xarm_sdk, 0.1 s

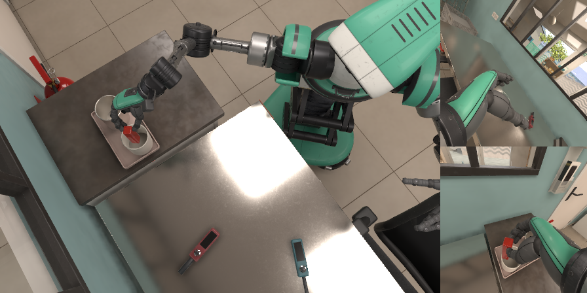R 447 -633 233, 48 -3 -88, 2 -100 4, 17, tips 15 30 124, 23 63 125, 6 61 125, -10 43 56, -22 42 51. L 522 144 281, 35 -92 -18, -93 -36 2, 96, tips 15 12 123, 21 -106 124, 4 -106 125, -13 -107 122, -28 -104 102. Camera 705 -310 1194, -25 -6 -97, -19 98 -1
right.set_servo_cartesian([446.6, -632.9, 232.7, 177.1, -28.5, 2.7])
right.set_gripper_position(152)
right.move_thumb(14.6, 29.7, 123.9)
right.move_index(23.1, 62.8, 125.3)
right.move_middle(5.9, 61.0, 125.2)
right.move_ring(-10.1, 42.5, 55.9)
right.move_little(-21.8, 41.5, 51.0)
left.set_servo_cartesian([521.7, 144.1, 281.0, 175.0, -79.9, -63.8])
left.set_gripper_position(850)
left.move_thumb(15.1, 12.0, 123.1)
left.move_index(21.1, -105.6, 124.2)
left.move_middle(4.0, -106.2, 125.3)
left.move_ring(-12.5, -106.9, 121.5)
left.move_little(-28.1, -104.4, 102.2)

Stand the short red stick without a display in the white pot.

right.set_servo_cartesian([434.8, -648.4, 212.9, 177.8, -28.1, 1.4])
right.set_gripper_position(20)
right.move_thumb(16.9, 46.9, 118.8)
right.move_index(21.7, 52.1, 122.2)
right.move_middle(5.6, 53.2, 121.5)
right.move_ring(-10.1, 42.6, 55.7)
right.move_little(-21.5, 41.5, 51.0)
left.set_servo_cartesian([521.9, 144.4, 280.9, 174.9, -79.8, -63.7])
